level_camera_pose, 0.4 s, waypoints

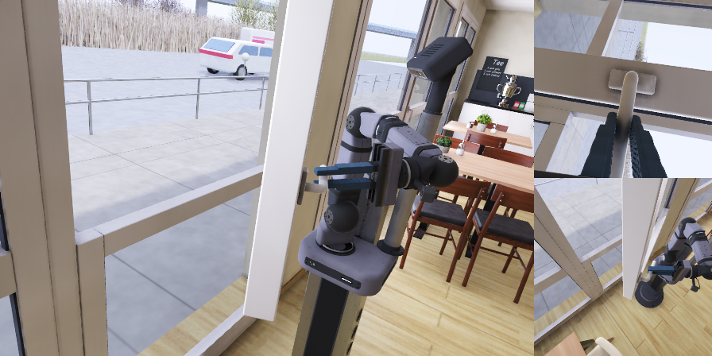R 147 257 684, -98 12 -16, -12 -99 -1, 18. Camera 1556, 5 37 93, 99 -14 0
R537564421402512484488401499018

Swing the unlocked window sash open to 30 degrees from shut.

R553563418404512477488401496000
